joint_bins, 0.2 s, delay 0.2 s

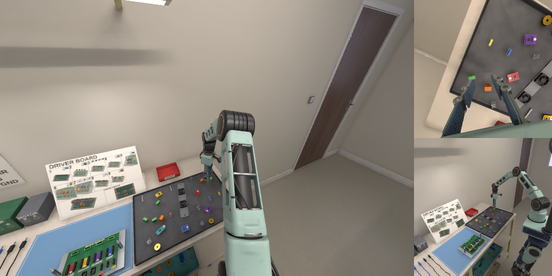R joints 29 49 14 82 -13 50 -51, 576 -193 88, 0 1 -100, -65 76 0, 48. Torso joints 441. Base. Camera 1 96 742, 78 -38 -51, -44 -90 0

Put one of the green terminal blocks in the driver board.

129 133 128 121 128 130 126 73 128 128 128 128
